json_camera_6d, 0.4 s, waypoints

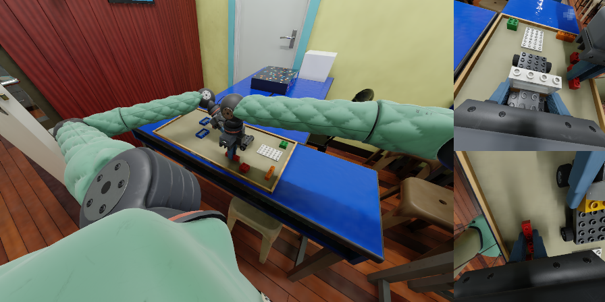R 21 14 627, 0 73 68, 55 -57 61, 14. L 36 -79 709, 64 76 13, -55 57 -61, 63. Camera 1218, 0 -73 -68
{"right": {"position": [0.021, 0.014, 0.627], "rotation": [-0.834, -0.377, 0.402, 0.551, -0.566, 0.613], "gripper": 0.014}, "left": {"position": [0.036, -0.079, 0.709], "rotation": [0.539, -0.316, -0.781, -0.554, 0.566, -0.611], "gripper": 0.063}}

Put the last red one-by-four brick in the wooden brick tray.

{"right": {"position": [0.021, 0.017, 0.630], "rotation": [-0.835, -0.376, 0.403, 0.551, -0.566, 0.614], "gripper": 0.000}, "left": {"position": [0.036, -0.079, 0.709], "rotation": [0.538, -0.316, -0.781, -0.553, 0.568, -0.610], "gripper": 0.053}}
